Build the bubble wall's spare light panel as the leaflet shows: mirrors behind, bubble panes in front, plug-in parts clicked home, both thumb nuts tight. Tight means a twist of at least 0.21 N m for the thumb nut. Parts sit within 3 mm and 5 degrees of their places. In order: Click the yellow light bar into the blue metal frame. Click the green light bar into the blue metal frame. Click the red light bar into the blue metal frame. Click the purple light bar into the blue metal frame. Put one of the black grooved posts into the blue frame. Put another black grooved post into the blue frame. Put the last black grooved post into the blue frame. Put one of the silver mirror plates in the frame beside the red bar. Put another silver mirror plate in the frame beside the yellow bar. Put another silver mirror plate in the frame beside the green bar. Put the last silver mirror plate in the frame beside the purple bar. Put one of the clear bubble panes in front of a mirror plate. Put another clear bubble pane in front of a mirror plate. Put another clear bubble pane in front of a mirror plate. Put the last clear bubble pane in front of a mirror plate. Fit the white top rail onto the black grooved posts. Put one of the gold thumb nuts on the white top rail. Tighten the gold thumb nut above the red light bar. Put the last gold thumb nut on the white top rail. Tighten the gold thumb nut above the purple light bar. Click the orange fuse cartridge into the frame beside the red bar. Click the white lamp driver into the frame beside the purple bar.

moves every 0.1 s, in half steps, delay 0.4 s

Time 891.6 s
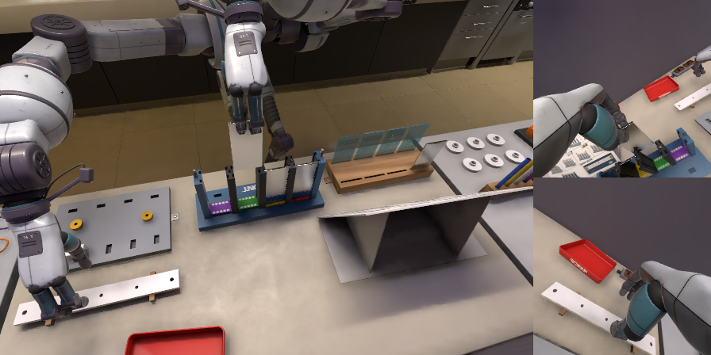C551 R408641296501600497523497403059t522519653i530598655m505598654e367584432 L490585356501600496476504597000t522454653i530434654m506433654e574557452

L500500498
hold
hold
hold
hold
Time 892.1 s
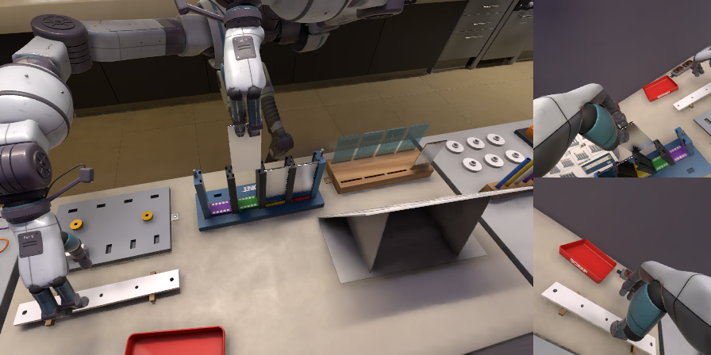C551 R408641296501600497523497403059t522519653i530598655m505598654e367584432 L490587356501600496476504597000t522454653i530434654m506433654e574556453

hold
L502500500
L502500502
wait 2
L500498500
hold
L500500500
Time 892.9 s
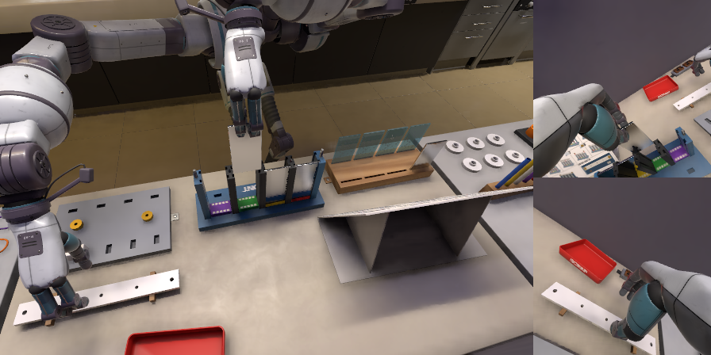C551 R408641296501600497523497403059t522519653i530598655m505598654e367584432 L490587356501600496476504597000t522454653i530434654m506433654e574556453

L500504500500502500500
L498508502498502500500
L498508502
L498506502t503486495i499508497
hold
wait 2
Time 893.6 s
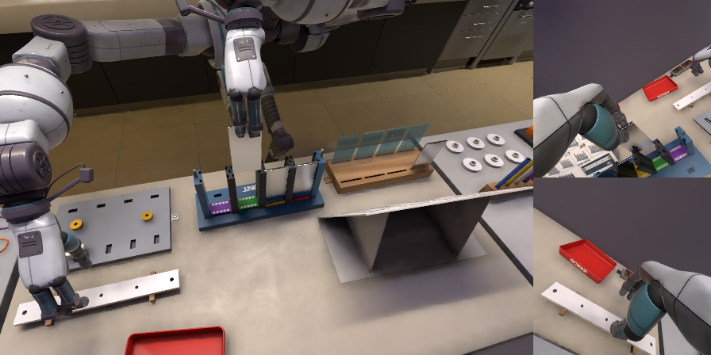C551 R408641296501600497523497403059t522519653i530598655m505598654e367584432 L490588356501600495477505597000t522454653i530434654m506433654e575557453

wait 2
L500500500
L500502498
L500504498
L500506498
L500506500
L500506500
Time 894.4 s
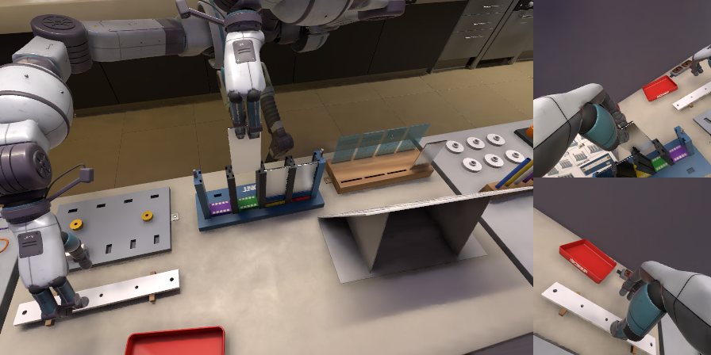C551 R408641296501600497523497403059t522519653i530598655m505598654e367584432 L490588356501600495477505597000t522453653i530433654m506433654e575557453

L500506500
L500506500
L500504500
L498504500
L498504500
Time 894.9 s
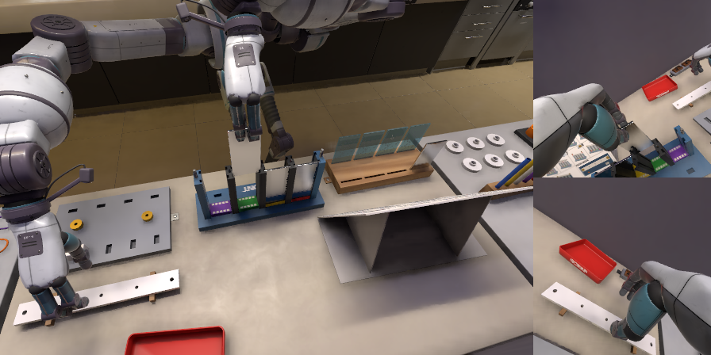C551 R408641296501600497523497403059t522519653i530598655m505598654e367584432 L490590356501600495477505597000t522453653i530433654m506433654e575558452

L498504500
hold
hold
hold
L502506500
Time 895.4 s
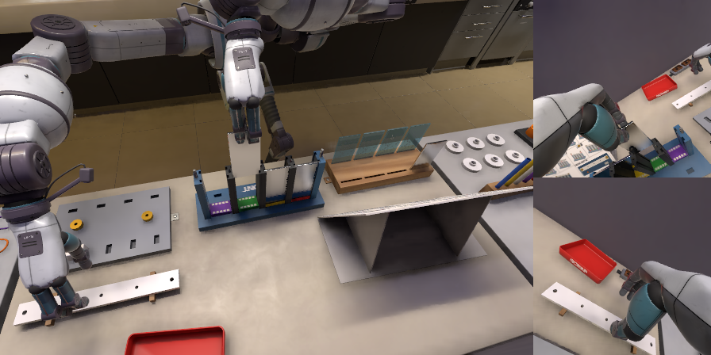C551 R408641296501600497523497403059t522519653i530598655m505598654e367584432 L490592356501600495477505597000t522453653i530433654m506433654e575559452

L502516500
L502528500
L500536500e510510498
L500542502
L500542502
L502542502
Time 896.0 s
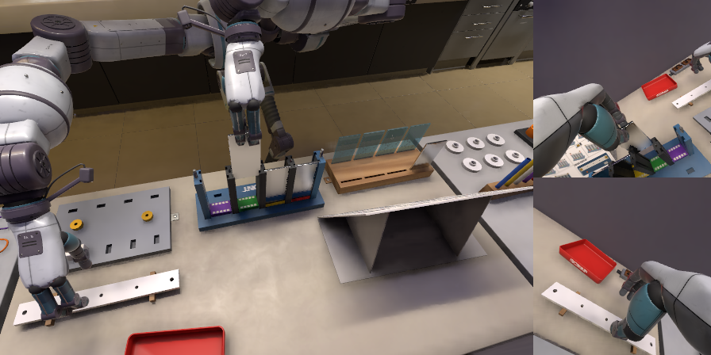C551 R408641296501600497523497403059t522519653i530598655m505598654e367584432 L490593356501600495477505597000t522453653i530433654m506433654e576560452

L502540502
L500540502e508514496
L500540500e504512496
L502538498t501486495m500504498
L502540498
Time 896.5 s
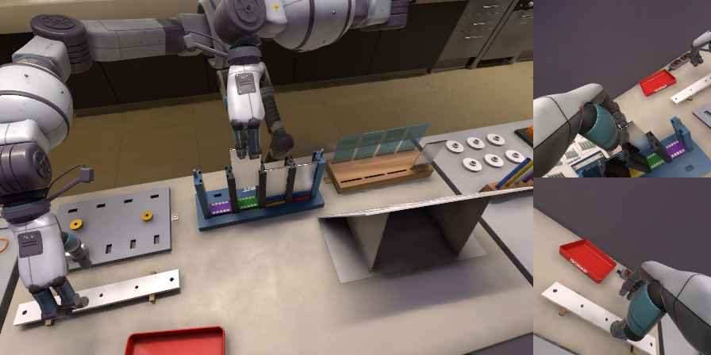C551 R408641296501600497523497403059t522519653i530598655m505598654e367584432 L490605356501600495477505597000t522453653i530433654m506433654e579565450

L500540498
L500540498
L500536498
L500530500e502510498
Re500498500 L500524500e502504500
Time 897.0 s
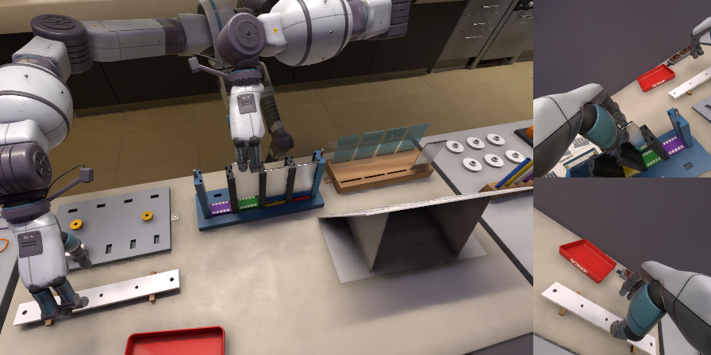C551 R408641296501600497523497403059t522519653i530598655m505598654e367584432 L490615356501600495477505597000t522453653i530433654m506433654e580569449

L500518500
L500510500
L500510500
L500506500
L500504500
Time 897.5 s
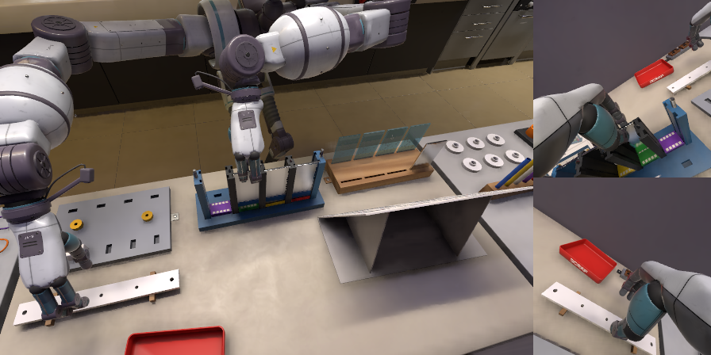C551 R408641296501600497523497403059t522519653i530598655m505598654e367584432 L490625356501600495477505597000t522454653i530434654m506433654e581573448

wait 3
L498504500
hold
hold
L500504500
L500502500t501490497i500506498m500503499
Lt500497499i500502499m500501500
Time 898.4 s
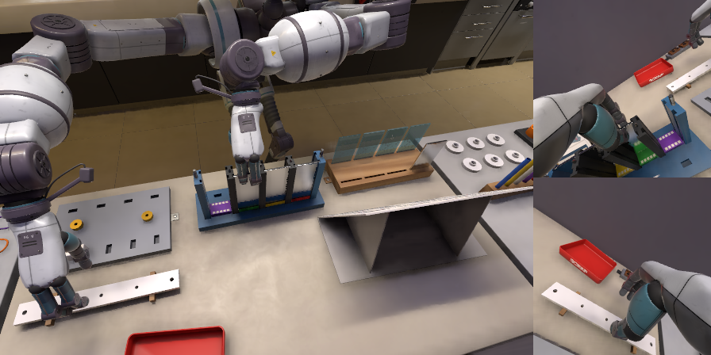C551 R408641296501600497523497403059t522519653i530598655m505598654e367584432 L490626356501600495477505597001t521454653i530433655m506433655e581574447

Lt500501500i500499500m500499500
hold
Li500499500m500499500
Lt500501500i500499500m500499500
Lt500503500i500497500m500497500
Lt500507500i500491500m500492500
Li500493500
Lt500503500
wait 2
L502488500t500501501i500498500m500498500
